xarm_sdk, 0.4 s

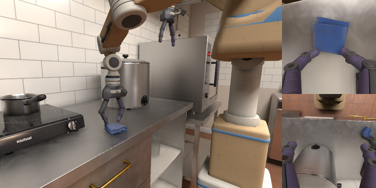R 348 1 1296, 0 0 -100, 0 100 0, 126, tips 0 -74 146, 0 74 147. L 443 292 947, 1 0 -100, 14 99 0, 42, tips 0 31 147, 0 -28 148. Camera -11 733 1159, 57 -81 -16, -82 -58 1
right.set_servo_cartesian([348.0, 0.7, 1295.9, -179.8, -0.1, -180.0])
right.set_gripper_position(850)
right.move_thumb(0.0, -74.4, 146.1)
right.move_index(0.0, 73.6, 146.7)
left.set_servo_cartesian([442.7, 292.4, 947.0, -179.9, 0.5, 171.9])
left.set_gripper_position(281)
left.move_thumb(0.0, 30.6, 146.6)
left.move_index(0.0, -27.6, 147.5)

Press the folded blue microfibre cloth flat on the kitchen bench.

right.set_servo_cartesian([347.1, 0.3, 1296.2, -179.9, -0.1, -180.0])
left.set_servo_cartesian([427.4, 296.2, 1009.8, -179.9, -0.1, 172.4])
left.set_gripper_position(409)
left.move_thumb(0.0, 39.1, 145.6)
left.move_index(0.0, -38.9, 146.6)
